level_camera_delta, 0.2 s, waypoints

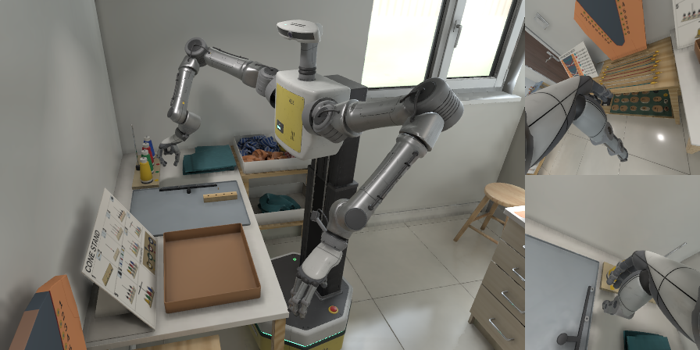R -416 803 1538, -1 100 -2, -100 -1 9, 33, tips 15 26 134, 26 74 135, 7 76 135, -11 44 70. L 133 735 686, 0 100 0, 67 0 74, 104, tips 9 10 133, 25 -112 135, 6 -113 135, -11 -113 131. Base. Camera 948, 1 49 87, 100 -2 0

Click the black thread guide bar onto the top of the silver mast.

R523515492500482500501t500499500i500502500m501500501r500500501 L500500500 B500500500
